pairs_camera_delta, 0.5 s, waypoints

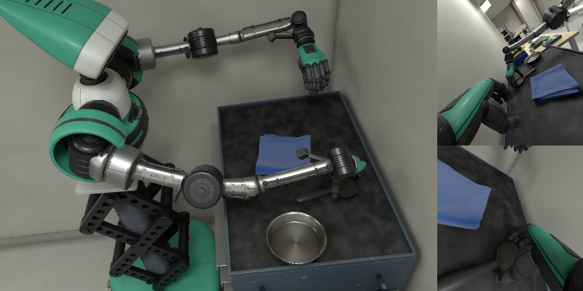R 351 107 1092, 13 71 69, 49 -65 58, 75, tips 16 -1 125, 21 86 125, 3 91 125, -13 89 122, -28 86 109. L 294 -186 1219, 17 91 37, -9 -36 93, 41, tips 15 -19 124, 21 -75 125, 4 -75 125, -13 -75 122, -28 -78 109. Camera 889, -13 -71 -69

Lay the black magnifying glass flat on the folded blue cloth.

R: position x=-22 y=-44 z=-13 rotation rx=-0.1 ry=-0.3 rz=-0.4 grip=-16 thumb thumb_x=-2 thumb_y=+23 thumb_z=+0 index index_x=-1 index_y=-13 index_z=-1 middle middle_x=+0 middle_y=-7 middle_z=-1 ring ring_x=+0 ring_y=-4 ring_z=+0 | L: position x=+0 y=+0 z=+0 grip=-1 thumb thumb_x=+0 thumb_y=+0 thumb_z=+0 index index_x=+0 index_y=+0 index_z=+0 middle middle_x=+0 middle_y=+0 middle_z=+0 ring ring_x=+0 ring_y=+0 ring_z=+0 little little_x=+0 little_y=+0 little_z=+0
